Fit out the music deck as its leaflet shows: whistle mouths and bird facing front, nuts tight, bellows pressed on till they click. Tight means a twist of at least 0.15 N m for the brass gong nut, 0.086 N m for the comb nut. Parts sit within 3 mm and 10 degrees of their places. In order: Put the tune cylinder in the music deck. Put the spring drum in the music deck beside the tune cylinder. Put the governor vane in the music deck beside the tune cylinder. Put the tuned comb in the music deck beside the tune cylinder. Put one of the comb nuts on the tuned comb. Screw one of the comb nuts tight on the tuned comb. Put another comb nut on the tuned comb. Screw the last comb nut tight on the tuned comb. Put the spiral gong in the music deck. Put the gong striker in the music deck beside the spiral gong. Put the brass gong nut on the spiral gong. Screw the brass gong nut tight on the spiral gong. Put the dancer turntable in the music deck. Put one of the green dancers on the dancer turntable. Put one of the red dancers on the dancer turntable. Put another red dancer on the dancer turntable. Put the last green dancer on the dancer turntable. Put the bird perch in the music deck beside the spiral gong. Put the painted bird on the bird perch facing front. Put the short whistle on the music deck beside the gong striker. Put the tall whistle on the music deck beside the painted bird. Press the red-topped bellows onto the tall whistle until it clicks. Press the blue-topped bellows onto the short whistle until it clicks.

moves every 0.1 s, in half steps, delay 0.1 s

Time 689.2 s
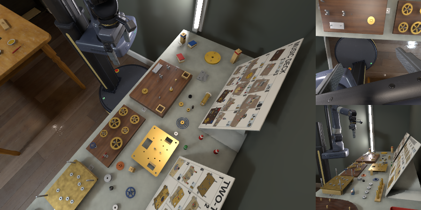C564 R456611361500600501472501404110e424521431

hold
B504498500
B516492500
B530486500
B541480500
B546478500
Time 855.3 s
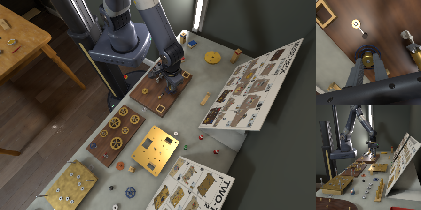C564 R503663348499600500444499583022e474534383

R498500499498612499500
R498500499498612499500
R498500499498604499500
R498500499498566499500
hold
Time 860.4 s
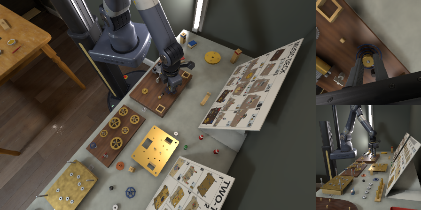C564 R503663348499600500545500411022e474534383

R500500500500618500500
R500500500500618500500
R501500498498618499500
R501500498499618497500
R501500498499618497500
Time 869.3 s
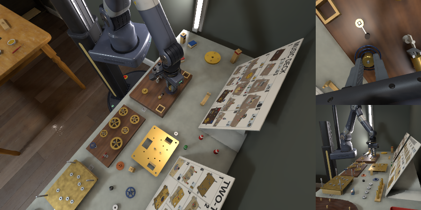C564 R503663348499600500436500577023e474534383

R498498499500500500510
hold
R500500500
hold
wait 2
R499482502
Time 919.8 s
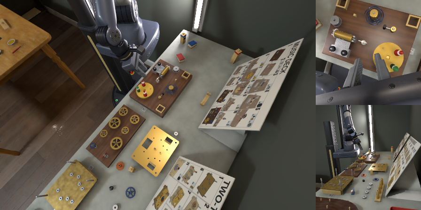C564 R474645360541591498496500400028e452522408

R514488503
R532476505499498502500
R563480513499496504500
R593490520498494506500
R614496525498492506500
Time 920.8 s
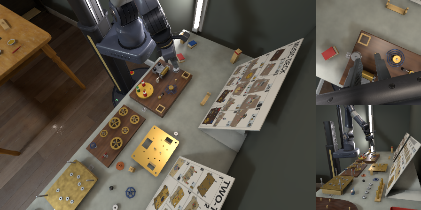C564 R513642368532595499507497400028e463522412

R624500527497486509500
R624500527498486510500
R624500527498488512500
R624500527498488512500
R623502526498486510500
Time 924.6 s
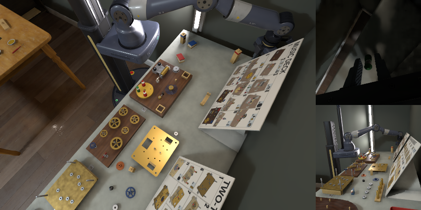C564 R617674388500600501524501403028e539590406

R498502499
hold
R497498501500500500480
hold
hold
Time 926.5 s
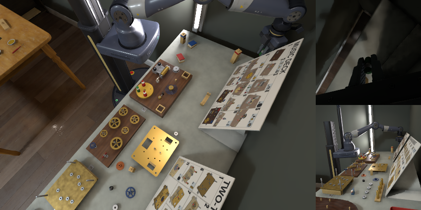C564 R617656388500600500524500403014e536581407

R467436520
R443462522
R418486514
R396496493
R378496472
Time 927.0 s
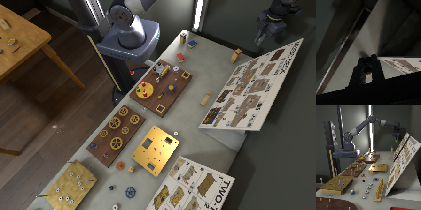C564 R605643392500600500524500403014e526560410

R374498460
R376500456
R374500455
R374498455
R374498453
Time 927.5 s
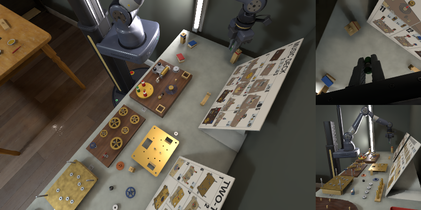C564 R573643383501600501524500403014e505539407

R376498454
R374498453
R376498454
R376500454
R378500455
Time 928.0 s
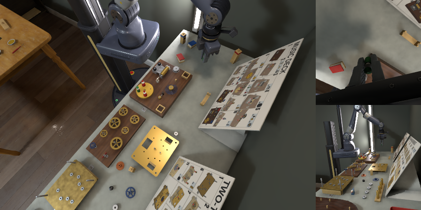C564 R542643372501600501524501403014e485529405

R374498453
R376498454
R376500454
R376500454
R379500453
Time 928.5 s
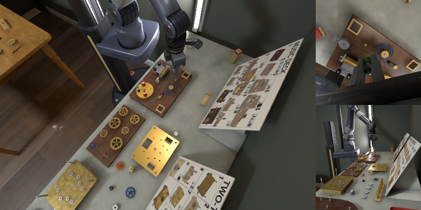C564 R509643360501600501524501403014e469524405

R388502456
R411512465
R436526476
R467548486
R491564495
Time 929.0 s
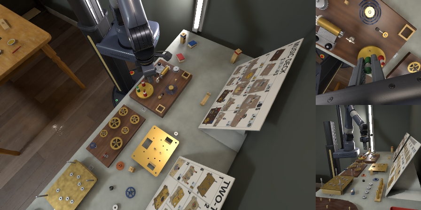C564 R480645350501600501524501403014e461524402

R501560498
R500546500
R500524500
hold
hold
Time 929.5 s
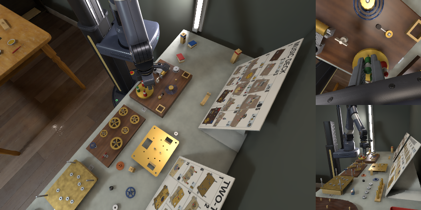C564 R478659349500600501524501403014e464528390

hold
hold
hold
R501502503
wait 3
R500502500
R497506501
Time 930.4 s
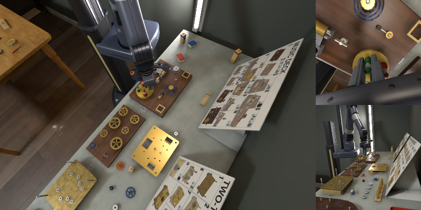C564 R478659349500600501524501403014e464528390

R497508501
R497510501
R498510499
R500510500
R500510500
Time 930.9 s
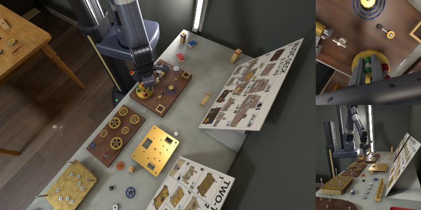C564 R477662349500600501524501403014e465529388

R500510500
R500508500
hold
hold
hold
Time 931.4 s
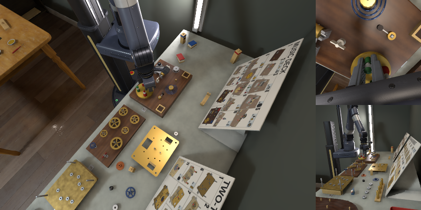C564 R478664349500600501524501403014e466531386

R500500500500500500514
R500500500500500500510
hold
hold
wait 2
R499480502
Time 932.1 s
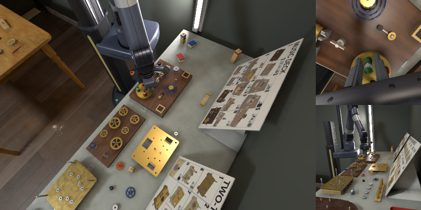C564 R478664349500600501524501403024e466531386

R499460502
R497450501
R497450497500502500509
R495452479500512500500
R491460454502524501500
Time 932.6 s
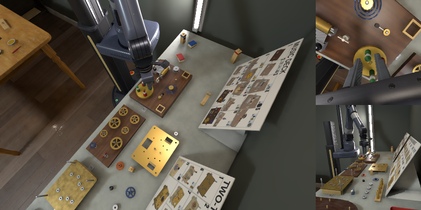C564 R477653349501600500522500402032e463526394

R484476422502542501500
R479490396500558500500
R476498391500568500500
R477500395500572500500
R479500401500574500500
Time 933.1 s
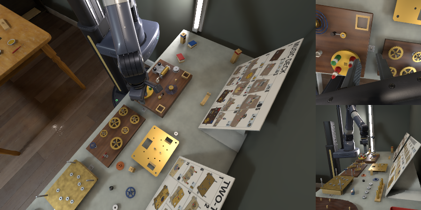C564 R472648325501600501473502404033e461530385

R480500405498574499500
R481500408497572501500
R482498410499572502500
R482498410500574500500
R480500409498574499500
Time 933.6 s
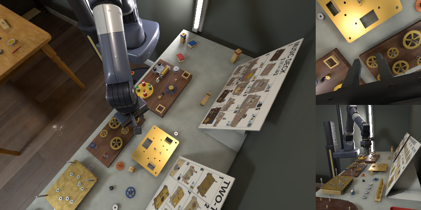C564 R467648301500600501422501438033e459541369

R479500407497572501500
R479500402497574501500
R479500396498574499500
R478504392498570499500
R480516403498558499500
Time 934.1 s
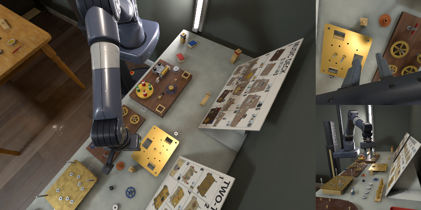C564 R461649271500600501400500509033e457558352

R484528422498546499500
R491534456497530501500
R495536483497516501500
R501520496498506499500
R500506500
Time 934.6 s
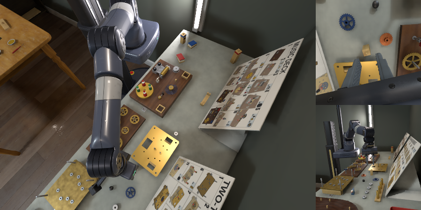C564 R458657257500600500408500540033e455582340

hold
hold
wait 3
R500496504
hold
hold
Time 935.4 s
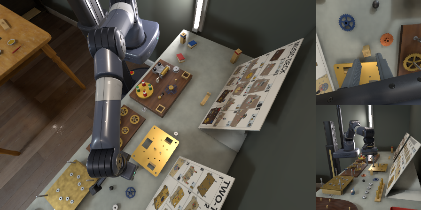C564 R458657257500600500408500540033e455582340

hold
R504518501500504500500
R506540500
R506554500502504501500
R504554501
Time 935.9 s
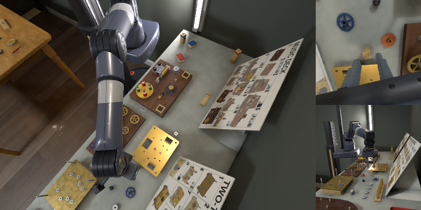C564 R459663257500600500409500542033e456584339

R502544501
R500528500
R499512502
hold
hold
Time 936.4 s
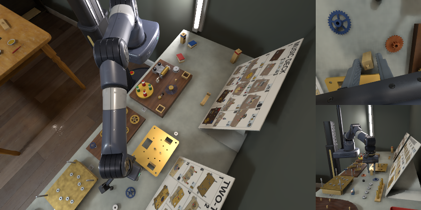C564 R459672257500600501410500543033e456590338

R501498503498500499477
hold
hold
R499498502
hold
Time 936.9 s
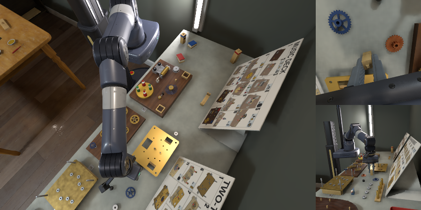C564 R459672257500600500410500543017e456589338

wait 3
R499478502
R499460502
R501448503
R501446503
R499442502
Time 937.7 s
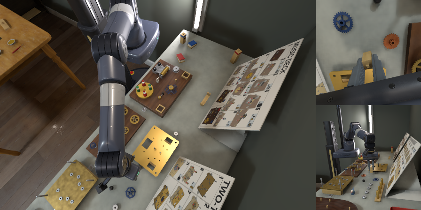C564 R459665257500600500410500543017e456586339

R502444505
R511450523
R522460549502502501500
R537472578
R548488601500504500500
